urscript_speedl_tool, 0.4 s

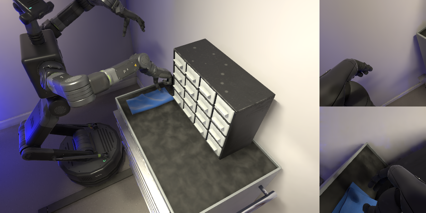R -6 743 814, 10 99 -10, 87 -4 49, 34, tips 15 22 124, 24 71 125, 6 72 125, -10 40 66, -22 40 59. L -168 596 1112, 0 100 0, -90 0 -44, 96, tips 15 12 123, 21 -106 124, 4 -106 125, -13 -107 122, -28 -104 102. Camera 796, -3 74 67, 100 4 0

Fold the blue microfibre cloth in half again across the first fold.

speedl(in_tool([-0.014, -0.004, 0.037, -0.07, -0.26, 0.15]), a=5) # right
rq_move(163) # right
set_thumb([0.000, 0.000, 0.000]) # right
set_index([0.000, 0.000, 0.000]) # right
set_middle([0.000, 0.000, 0.000]) # right
set_ring([0.000, 0.000, 0.000]) # right
set_little([0.000, 0.000, 0.000]) # right
speedl(in_tool([0.000, 0.000, 0.000, 0.00, 0.00, 0.00]), a=5) # left
rq_move(0) # left
set_thumb([0.000, 0.000, 0.000]) # left
set_index([0.000, 0.000, 0.000]) # left
set_middle([0.000, 0.000, 0.000]) # left
set_ring([0.000, 0.000, 0.000]) # left
set_little([0.000, 0.000, 0.000]) # left
